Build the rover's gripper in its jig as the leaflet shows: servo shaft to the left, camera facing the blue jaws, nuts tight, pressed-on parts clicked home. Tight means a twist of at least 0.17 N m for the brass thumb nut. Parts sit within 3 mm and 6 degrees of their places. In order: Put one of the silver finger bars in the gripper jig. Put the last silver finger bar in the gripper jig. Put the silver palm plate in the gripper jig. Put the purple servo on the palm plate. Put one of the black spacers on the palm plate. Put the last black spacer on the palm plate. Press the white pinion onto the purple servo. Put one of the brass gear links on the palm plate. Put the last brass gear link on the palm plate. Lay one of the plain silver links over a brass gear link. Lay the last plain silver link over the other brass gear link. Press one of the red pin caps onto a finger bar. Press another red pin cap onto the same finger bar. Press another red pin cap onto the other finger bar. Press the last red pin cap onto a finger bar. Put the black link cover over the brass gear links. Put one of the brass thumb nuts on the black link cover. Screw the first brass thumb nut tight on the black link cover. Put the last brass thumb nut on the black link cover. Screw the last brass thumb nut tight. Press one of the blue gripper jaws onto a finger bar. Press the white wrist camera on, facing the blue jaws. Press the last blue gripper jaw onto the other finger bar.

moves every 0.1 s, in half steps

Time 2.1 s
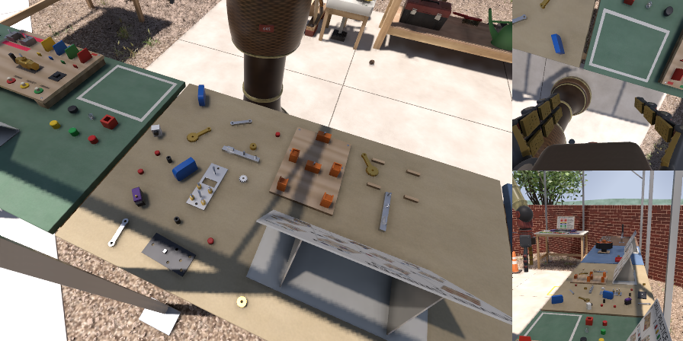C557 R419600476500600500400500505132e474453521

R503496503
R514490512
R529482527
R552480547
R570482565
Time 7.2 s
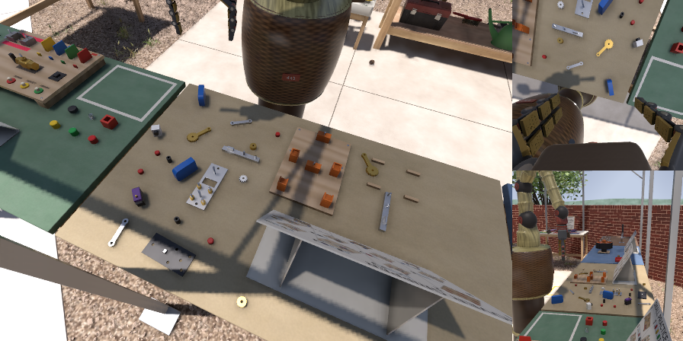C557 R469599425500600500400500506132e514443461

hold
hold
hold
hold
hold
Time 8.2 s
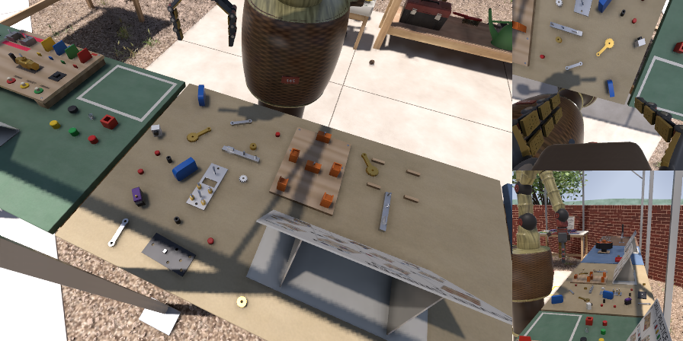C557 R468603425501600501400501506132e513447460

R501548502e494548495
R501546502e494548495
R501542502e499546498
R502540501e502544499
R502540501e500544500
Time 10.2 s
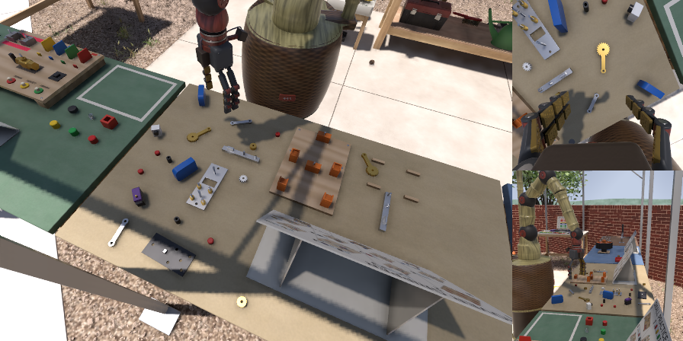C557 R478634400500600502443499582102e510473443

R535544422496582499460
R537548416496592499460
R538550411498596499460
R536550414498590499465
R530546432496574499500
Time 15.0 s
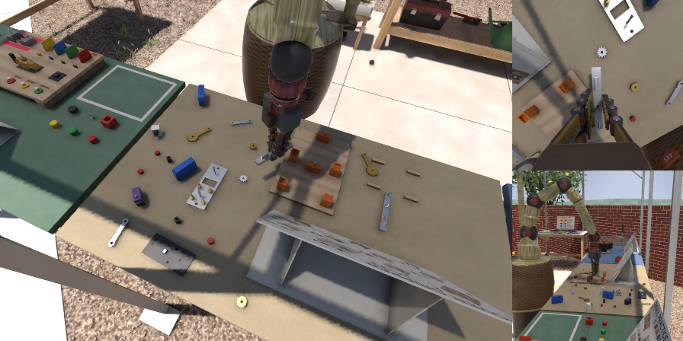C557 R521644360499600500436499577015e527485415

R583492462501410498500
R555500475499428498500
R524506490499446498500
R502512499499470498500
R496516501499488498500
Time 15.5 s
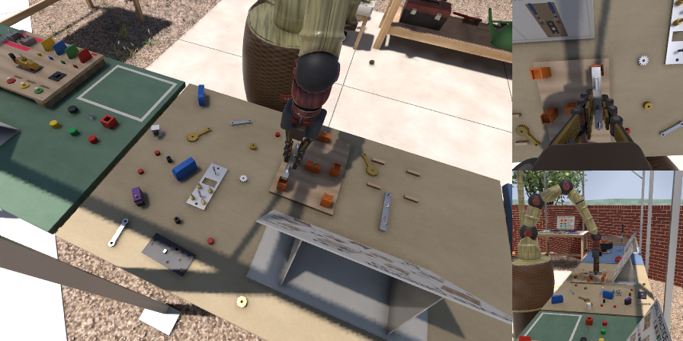C557 R531645356500600500407500538015e533487412

R497516503
R499510502
R501504502
R499502502
R499500502
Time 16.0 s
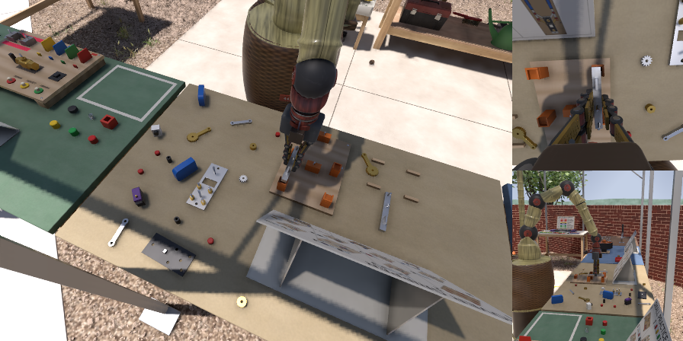C557 R531648356500600500407500537015e533489410

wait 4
R497496503
hold
hold
hold
R497498503500498500500
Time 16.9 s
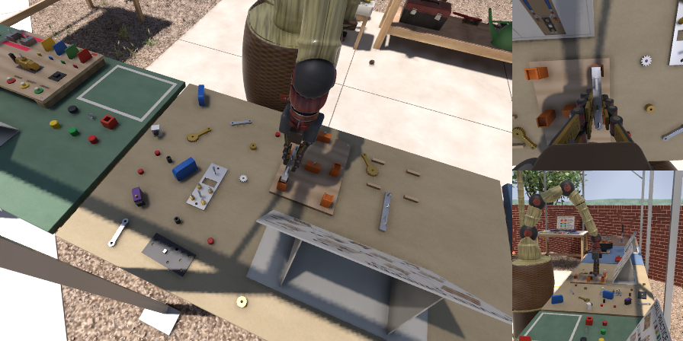C557 R531648356500600500407500538015e533489410

R495500504
R495504504
R497506503
R499508502
R501508502
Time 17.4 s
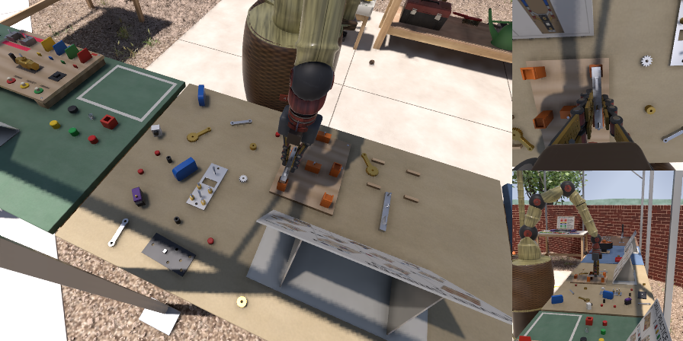C557 R530650356500600501407500537015e533490409

R499506502
hold
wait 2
R498498501500500500510
R498500501500500500507
hold
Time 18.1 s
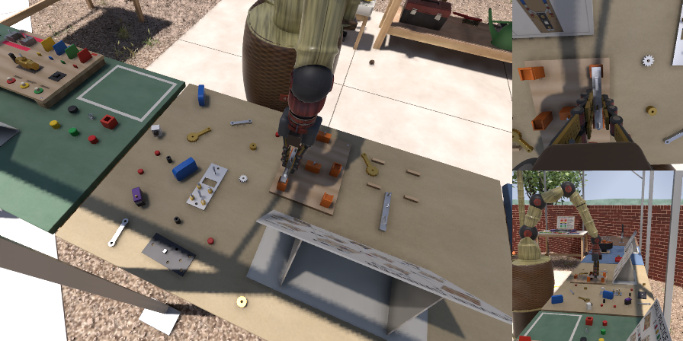C557 R530651356500600501407500537015e533491408

hold
hold
hold
hold
hold
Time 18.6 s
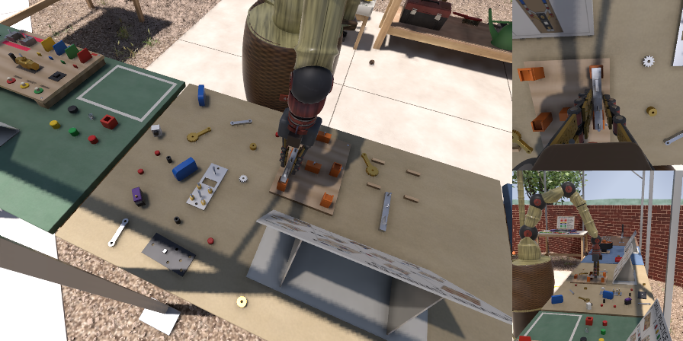C557 R530651356500600500407500537022e533491408

R499470504
R501446502
R509442495
R523462493500500500522
R553478473
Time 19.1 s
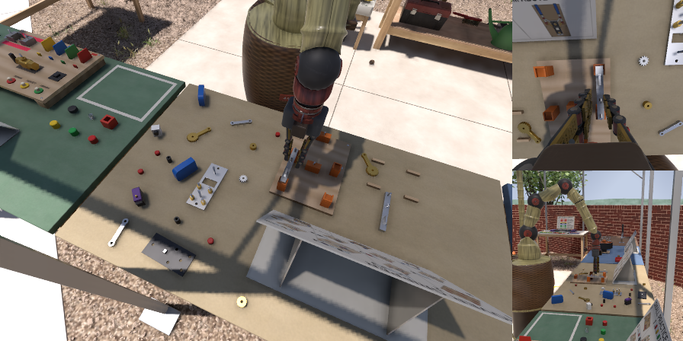C557 R532643356500600500407500537022e534486413

R583486458
R607494446
R618498443500502500500
R622502442
R622506442
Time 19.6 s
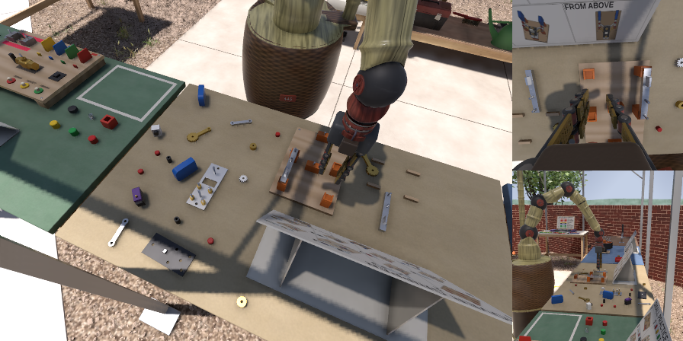C557 R559642342499600500407499538038e549490407

R620514440
R618520441499502496500
R615526444
R607524446
R583524458
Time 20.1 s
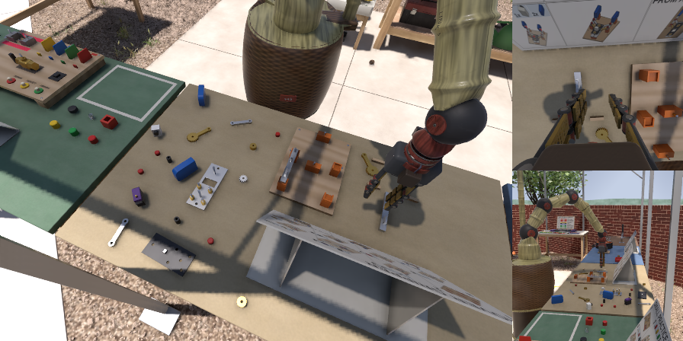C557 R589647327499600501408499539044e565503397

R556522472
R528514487
hold
hold
hold
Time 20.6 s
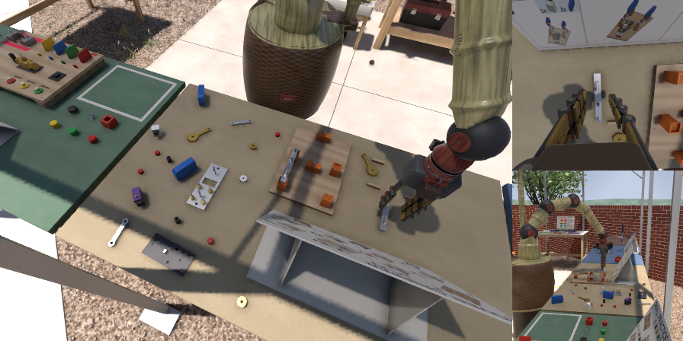C557 R597651323500600500408500539044e569509394

R503524516498500501486
R509550529
R509560529500500500500
R504544513
R499522502
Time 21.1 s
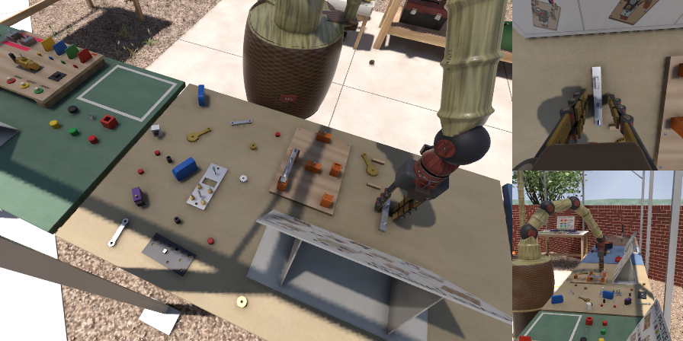C557 R598660326499600500408499539040e572514393

hold
R497496503
R497496505500500500477
hold
hold
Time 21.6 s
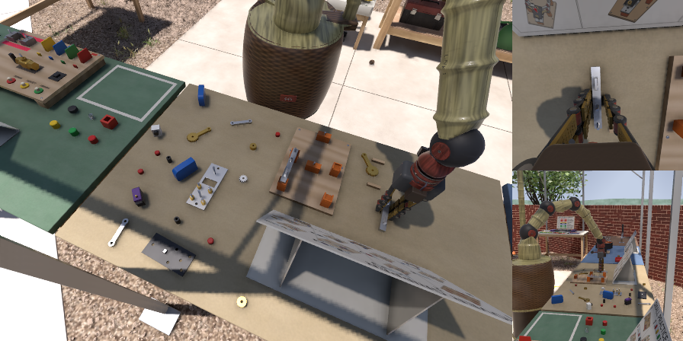C557 R598663327500600500408500539020e572515392

hold
hold
hold
hold
hold
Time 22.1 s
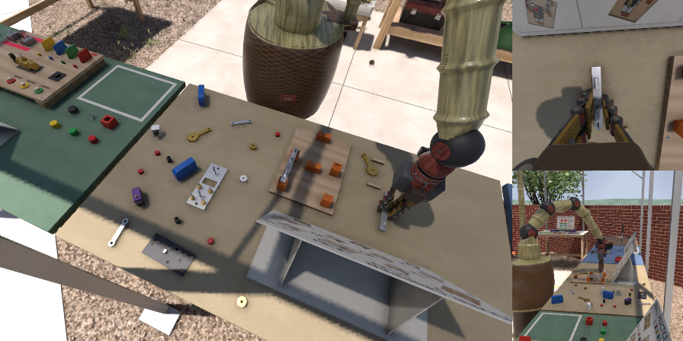C557 R598663327500600500408500539015e572515392

hold
hold
R499468502
R497442503
R492432502
R482446510
